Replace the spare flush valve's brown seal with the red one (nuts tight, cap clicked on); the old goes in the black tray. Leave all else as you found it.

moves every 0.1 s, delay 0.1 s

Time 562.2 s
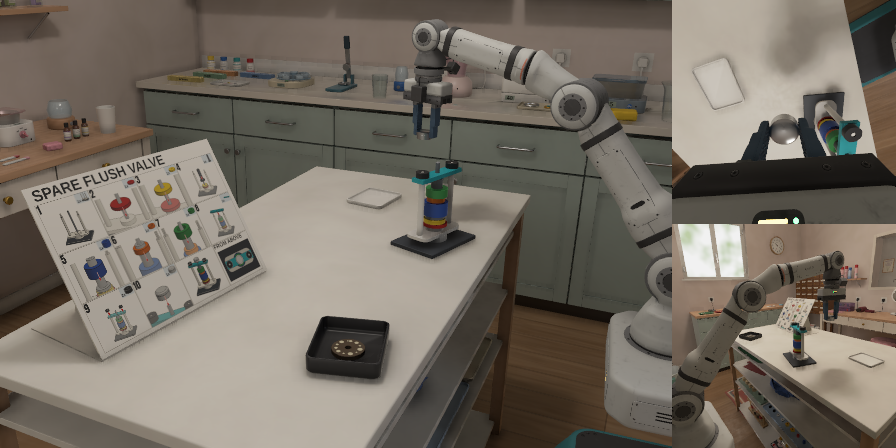C520 R555593650499600502571502430037e627564599

R502490457
R502494456
R503497456
R504499458
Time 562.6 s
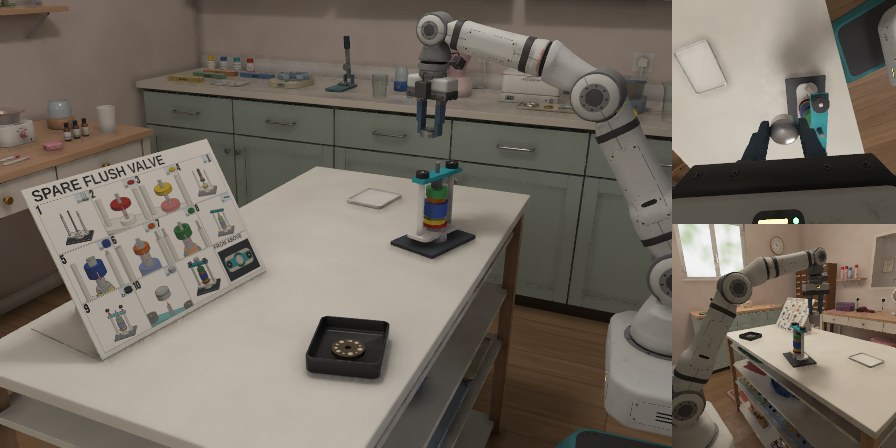C520 R555589632499600502571502430037e633557589

R505504464
R505509471
R504515482
R503519491
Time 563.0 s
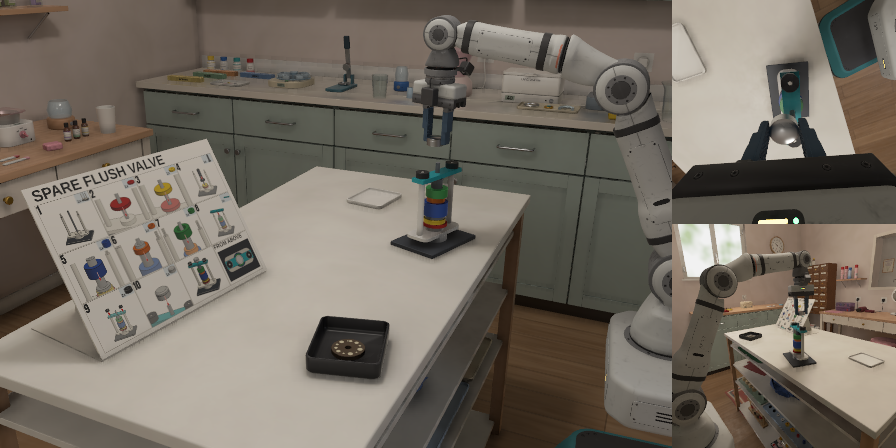C520 R557591616499600502571502430037e640552580

R502518497
R502512499
R501506500
hold
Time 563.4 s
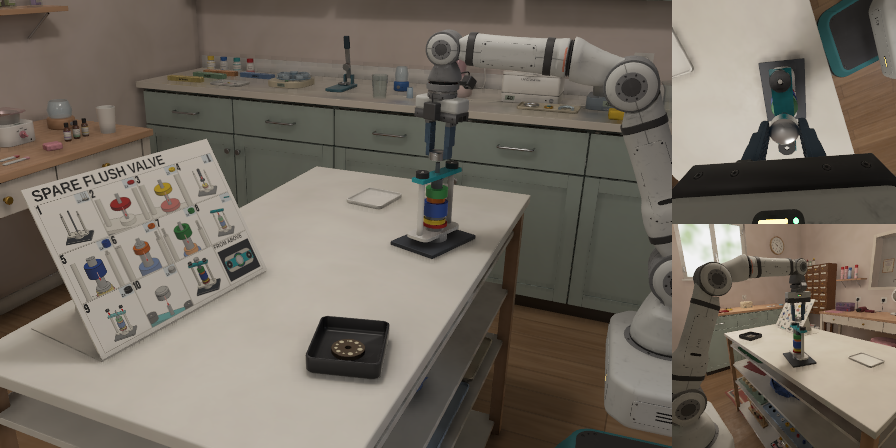C520 R558597614499600502571502430037e643550578

hold
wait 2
R501500501
R501501501
R500502501
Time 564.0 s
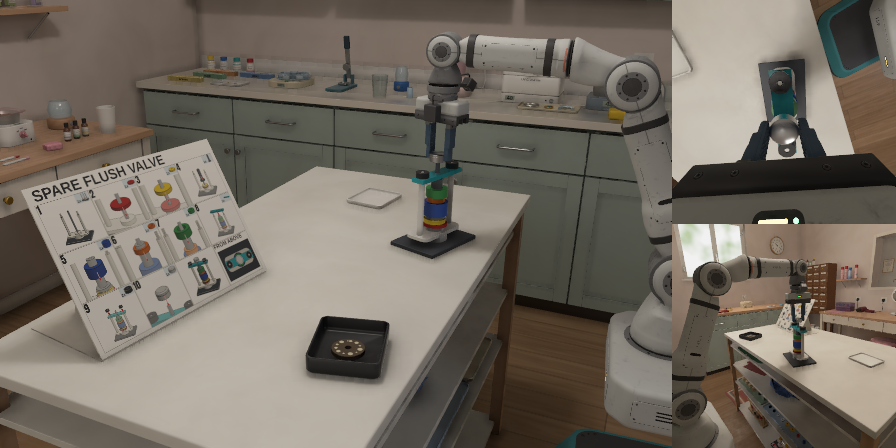C520 R558598614499600502571502430037e643550578

hold
R500502501
R500502501
R500502500
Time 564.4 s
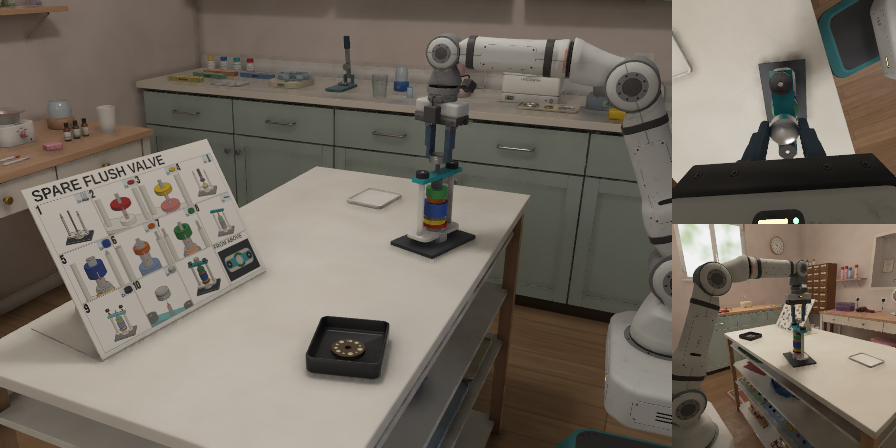C520 R558599614499600502571502430037e643550579

R500502499
R500502499
R500503500
R500504500
